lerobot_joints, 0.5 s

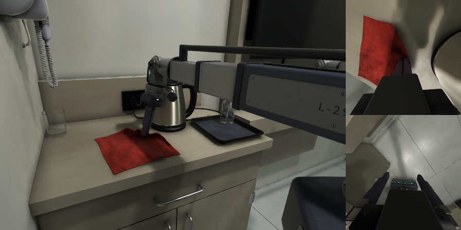R joints -18 161 209 0 -90 18, 784 64 17, 0 0 -100, 0 -100 0, 80. L joints 52 106 108 -15 -90 24, 380 692 24, -20 16 -97, 95 -22 -24, 3. Torso joints 686. Camera -216 395 328, 90 29 -34, 32 -95 3
{"right_j1.pos": -17.7, "right_j2.pos": 161.1, "right_j3.pos": 209.2, "right_j4.pos": 0.0, "right_j5.pos": -90.1, "right_j6.pos": 17.7, "right_grip.pos": 100, "left_j1.pos": 52.0, "left_j2.pos": 106.0, "left_j3.pos": 107.9, "left_j4.pos": -14.9, "left_j5.pos": -90.0, "left_j6.pos": 24.3, "left_grip.pos": 4, "t1.pos": 685.7}

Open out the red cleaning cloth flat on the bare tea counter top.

{"right_j1.pos": -17.7, "right_j2.pos": 161.2, "right_j3.pos": 209.2, "right_j4.pos": 0.0, "right_j5.pos": -90.0, "right_j6.pos": 17.7, "right_grip.pos": 100, "left_j1.pos": 56.5, "left_j2.pos": 72.8, "left_j3.pos": 74.7, "left_j4.pos": -1.8, "left_j5.pos": -72.9, "left_j6.pos": 15.1, "left_grip.pos": 2, "t1.pos": 685.7}
